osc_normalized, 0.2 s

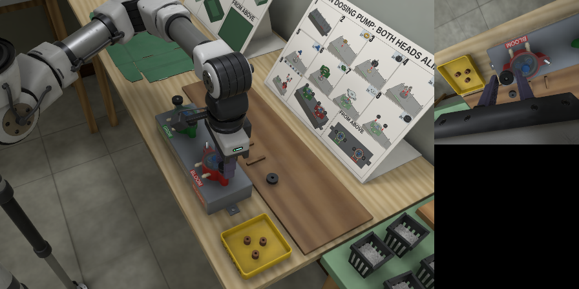R 594 -199 110, 0 0 -100, 12 99 0, 34. Base. Camera 350 -630 706, 32 60 -73, 89 -46 0

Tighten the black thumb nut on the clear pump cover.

[0.000, 0.000, 0.000, 0.002, -0.002, 0.662, 0.39, 0.000, 0.000, 0.000]
